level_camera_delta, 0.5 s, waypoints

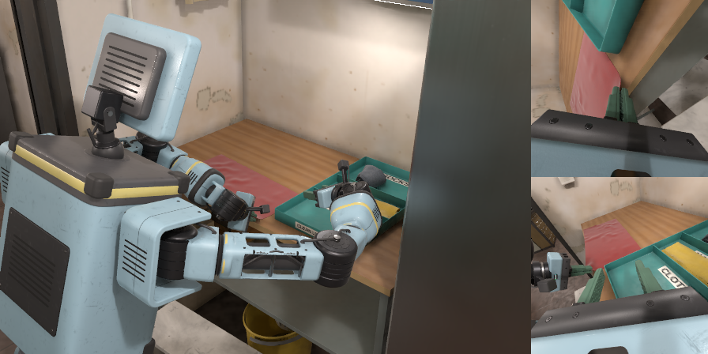R 149 825 1448, -47 36 81, 87 0 50, 55. L -41 947 1501, 30 64 71, -25 77 -59, 3. Base. Camera 969, 0 47 88, 100 0 0

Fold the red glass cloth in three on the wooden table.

R500501500 L504419519500500500502 B500500500
